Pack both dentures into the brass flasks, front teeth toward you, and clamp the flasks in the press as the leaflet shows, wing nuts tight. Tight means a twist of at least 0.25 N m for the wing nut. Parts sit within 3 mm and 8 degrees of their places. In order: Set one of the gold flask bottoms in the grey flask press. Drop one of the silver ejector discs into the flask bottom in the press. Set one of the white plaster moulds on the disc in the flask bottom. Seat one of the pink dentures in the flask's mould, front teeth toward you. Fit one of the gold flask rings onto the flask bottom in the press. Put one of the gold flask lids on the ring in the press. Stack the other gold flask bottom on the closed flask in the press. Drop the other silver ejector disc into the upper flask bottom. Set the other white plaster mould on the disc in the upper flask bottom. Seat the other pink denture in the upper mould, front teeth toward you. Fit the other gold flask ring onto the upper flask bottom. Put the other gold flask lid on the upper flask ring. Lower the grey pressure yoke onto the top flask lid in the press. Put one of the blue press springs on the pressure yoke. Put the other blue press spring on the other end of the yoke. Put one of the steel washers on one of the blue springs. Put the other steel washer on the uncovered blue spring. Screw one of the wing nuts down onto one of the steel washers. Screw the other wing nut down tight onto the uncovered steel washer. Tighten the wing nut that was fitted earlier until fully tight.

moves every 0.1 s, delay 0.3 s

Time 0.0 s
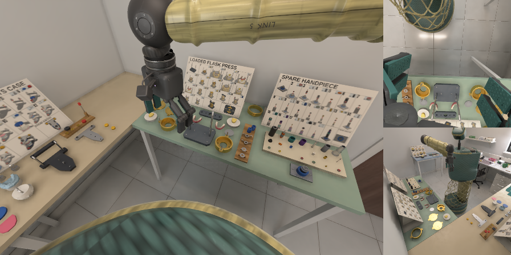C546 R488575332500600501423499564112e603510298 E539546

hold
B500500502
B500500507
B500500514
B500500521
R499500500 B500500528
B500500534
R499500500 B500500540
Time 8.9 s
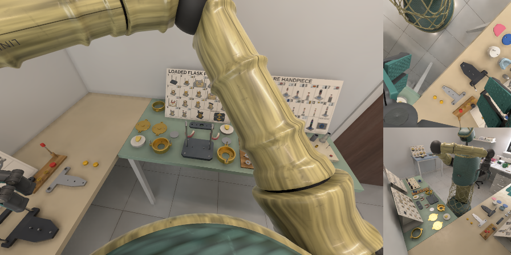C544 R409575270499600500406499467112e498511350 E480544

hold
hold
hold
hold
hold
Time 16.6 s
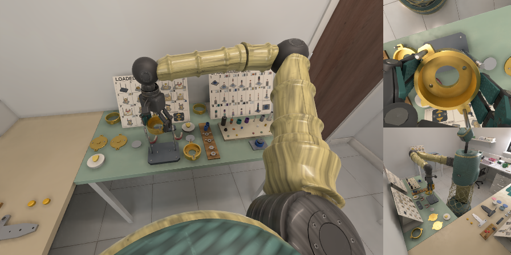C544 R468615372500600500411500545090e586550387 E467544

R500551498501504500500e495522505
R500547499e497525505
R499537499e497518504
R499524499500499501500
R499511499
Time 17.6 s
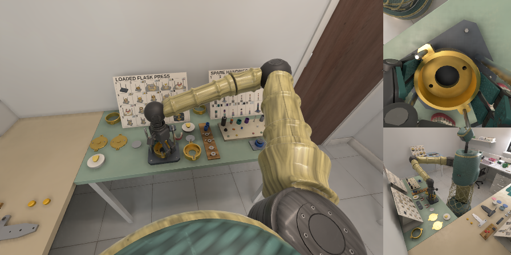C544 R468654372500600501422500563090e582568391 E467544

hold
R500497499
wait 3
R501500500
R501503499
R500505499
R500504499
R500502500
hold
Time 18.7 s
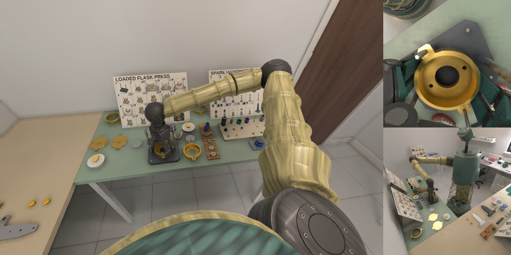C544 R468655372500600501422500563090e583568391 E467544

R500498499
hold
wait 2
R500499499499500500514
R500499499499500500509
hold
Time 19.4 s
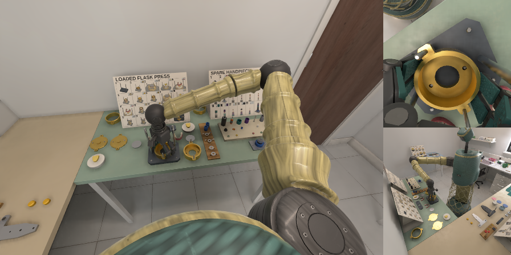C544 R468657372500600501422500563090e582569391 E467544

hold
hold
hold
hold
R499500500
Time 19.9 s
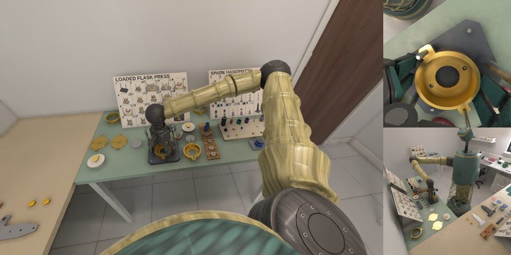C544 R468657372500600500422500563099e582569391 E467544

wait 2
R501500500
R501495500
R500485499
R499472500
R498461501
R494456504e500482497
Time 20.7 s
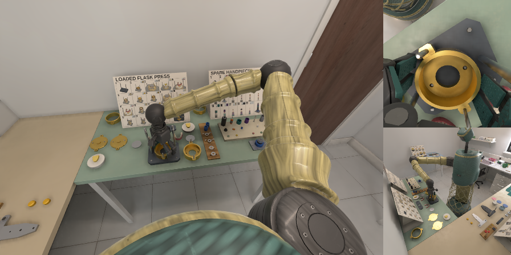C544 R468657372500600500422500563099e583569391 E467544

R488458509e494483499
R481466516500500500460e488488502
R474477522500498500500
R467490526500496500500
R462501529500494500500
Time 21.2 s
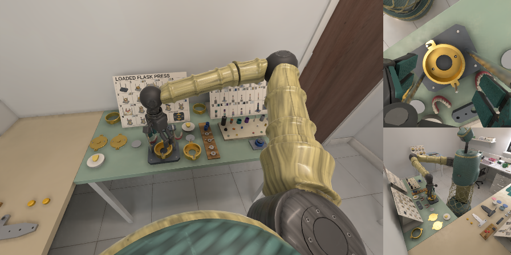C544 R466636374500600500422500563099e583559390 E467544

R458510525500492500500
R456518516501492500500
R457524504501493500500e456513507
R460528492501495500500
R465532484
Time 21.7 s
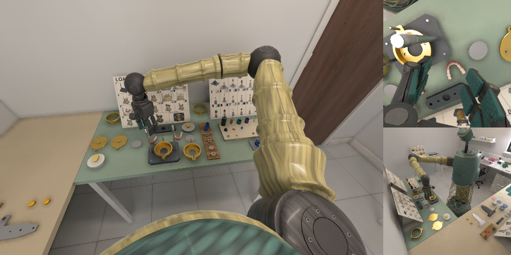C544 R448633388500600499417500556059e566558393 E467544

R469533480501499501500
R478530482
R488524488
R495516494
hold
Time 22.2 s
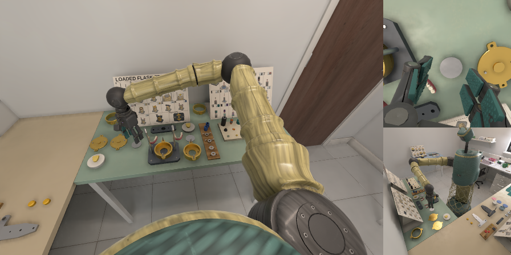C544 R427649383501600500413501549059e541566395 E467544

hold
hold
hold
R501500500
R501501500
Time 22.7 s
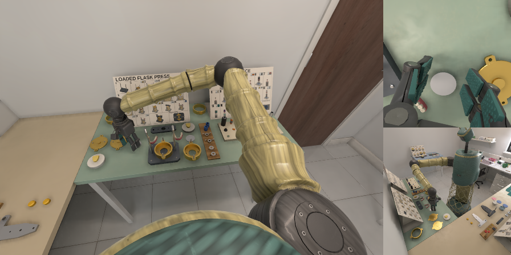C544 R425655381500600500413500549059e539567395 E467544

R501501501
hold
hold
hold
R500506499
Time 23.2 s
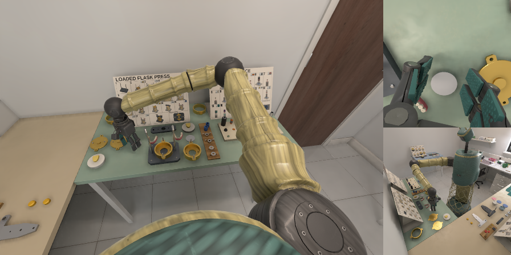C544 R425655381500600500413500549059e540568395 E467544

R499513499
R499515499
R499511499
R499506500
hold
R500500500
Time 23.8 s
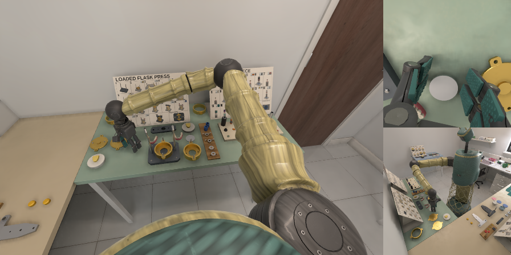C544 R425660381500600500413500549059e539569395 E467544

R500500499500500500488
hold
hold
hold
R500498500
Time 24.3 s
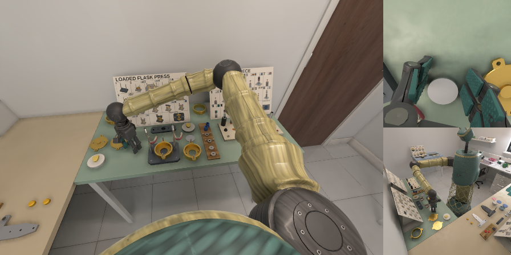C544 R425661381500600500413500549058e538570396 E467544

R500490500500500500496e503499500
R500480500
R500474500
R500473500
R500483499
hold
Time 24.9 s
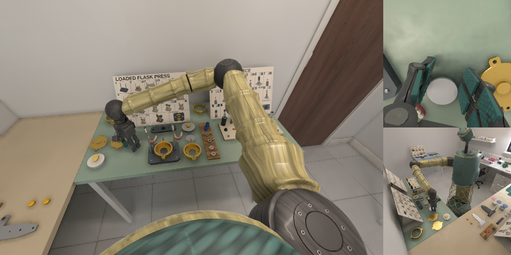C544 R425655381500600500413500550050e540567395 E467544

hold
hold
hold
hold
R499500500
